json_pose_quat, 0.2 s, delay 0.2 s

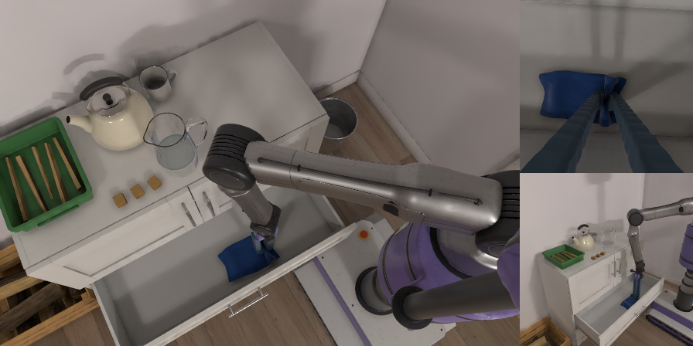R 382 333 339, 0 0 -100, -7 -100 0, 9. Camera 94 528 2021, 32 -19 -93, -50 -87 1
{"arm": {"position": [0.382, 0.333, 0.339], "rotation": [0.000, -0.999, 0.033, 0.001], "gripper": 0.009}}

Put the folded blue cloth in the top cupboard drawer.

{"arm": {"position": [0.382, 0.330, 0.338], "rotation": [0.000, -0.999, 0.033, 0.002], "gripper": 0.004}}
